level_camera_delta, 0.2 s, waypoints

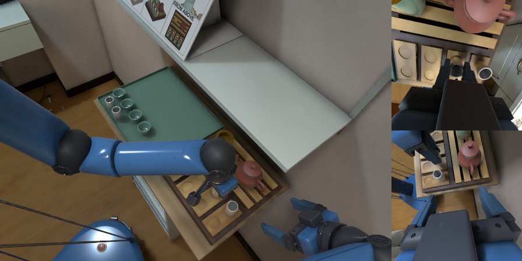R 240 614 175, -38 76 52, 81 0 59, 94. L 99 682 273, 14 99 10, 60 0 -80, 29. Base. Camera 778, 4 83 56, 100 -5 0

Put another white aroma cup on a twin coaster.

R500500500 L500500500500500500497 B500500500
